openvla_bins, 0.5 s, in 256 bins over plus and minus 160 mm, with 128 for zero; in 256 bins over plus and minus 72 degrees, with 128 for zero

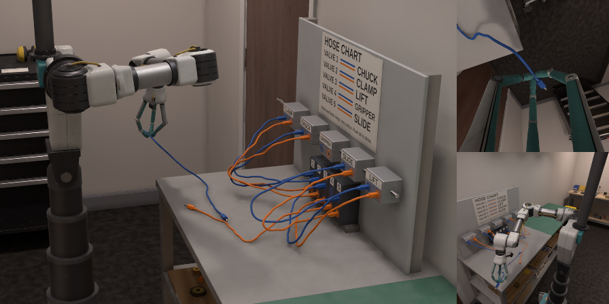R -274 -63 2663, -14 82 56, -84 -40 36, 3, tips 0 -5 199, 11 5 198, -5 3 198. Base. Camera 1025, 1 -94 -34

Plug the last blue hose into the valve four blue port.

159 105 49 128 169 143 0 128 128 128 128 128 128 128 128 128 128 128 128
